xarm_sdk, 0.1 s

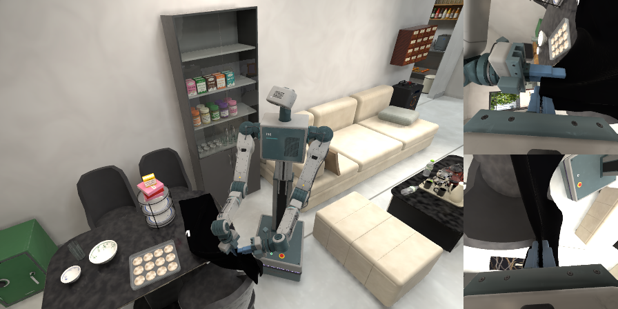R 749 -158 1056, -8 30 -95, -92 35 18, 7. L 769 -128 1102, 23 -92 -31, -7 30 -95, 3. Camera 1448 114 2162, -79 -28 -55, -28 96 -8
right.set_servo_cartesian([749.5, -158.3, 1056.0, 169.0, 14.5, -113.4])
right.set_gripper_position(50)
left.set_servo_cartesian([769.2, -127.8, 1102.4, -107.9, 0.1, -165.8])
left.set_gripper_position(22)

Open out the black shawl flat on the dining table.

right.set_servo_cartesian([749.1, -158.3, 1055.5, 169.0, 14.4, -113.4])
right.set_gripper_position(55)
left.set_servo_cartesian([768.6, -126.7, 1100.7, -107.9, 0.1, -165.8])
left.set_gripper_position(153)
